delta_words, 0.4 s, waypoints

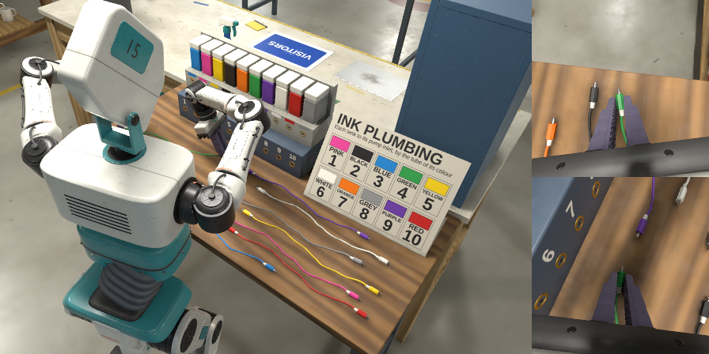R -105 1053 1219, 34 93 -15, -39 0 -92, 13. L -505 1051 1387, -35 93 14, 38 0 92, 13. Base. Camera 1071, 2 69 73, 100 -3 0

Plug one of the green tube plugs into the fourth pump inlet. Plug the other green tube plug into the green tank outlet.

R right 10 up 63 near 10 ccw 10 close 13 L right 58 up 53 near 24 cw 22 close 13 B500500500
